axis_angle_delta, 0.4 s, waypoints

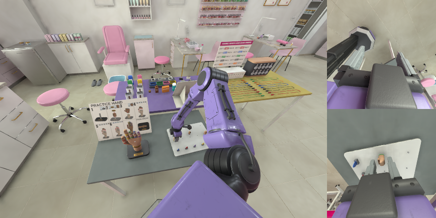R 376 -415 51, 0 0 -100, 88 -48 0, 36. L 299 439 369, 0 0 -100, 99 12 0, 94. Head -42 45. Camera 111 -54 800, 53 -47 -71, -67 -74 0

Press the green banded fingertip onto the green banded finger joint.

right position: 0.0 0.0 -2.1; rotation: 0.01 -1.00 -0.04 0.1
left position: 0.0 0.0 0.0
